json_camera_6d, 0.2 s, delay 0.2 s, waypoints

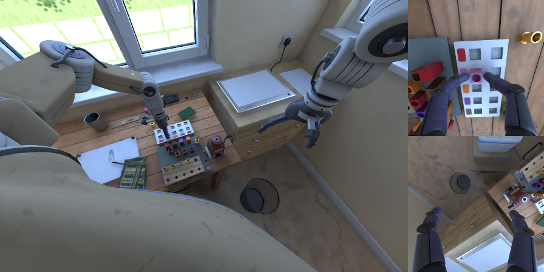R 255 3 430, 0 54 84, -93 -31 20, 126, tips 0 -74 146, 0 74 147. L -205 -17 747, 0 53 85, -36 -79 50, 28, tips 0 23 146, 0 -22 147. Base. Camera 663, 0 -54 -84
{"right": {"position": [0.255, 0.003, 0.430], "rotation": [-0.374, 0.781, -0.499, -0.927, -0.314, 0.203], "gripper": 0.126, "thumb": [0.000, -0.074, 0.146], "index": [0.000, 0.074, 0.147]}, "left": {"position": [-0.205, -0.017, 0.747], "rotation": [-0.933, 0.303, -0.192, -0.359, -0.790, 0.497], "gripper": 0.028, "thumb": [0.000, 0.023, 0.146], "index": [0.000, -0.022, 0.147]}, "base": [0.000, 0.000, 0.000]}

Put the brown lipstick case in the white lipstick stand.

{"right": {"position": [0.255, 0.004, 0.430], "rotation": [-0.374, 0.782, -0.498, -0.927, -0.315, 0.202], "gripper": 0.126, "thumb": [0.000, -0.074, 0.146], "index": [0.000, 0.074, 0.147]}, "left": {"position": [-0.205, -0.025, 0.735], "rotation": [-0.936, 0.295, -0.191, -0.351, -0.789, 0.504], "gripper": 0.029, "thumb": [0.000, 0.023, 0.147], "index": [0.000, -0.023, 0.147]}, "base": [0.000, 0.000, -0.001]}
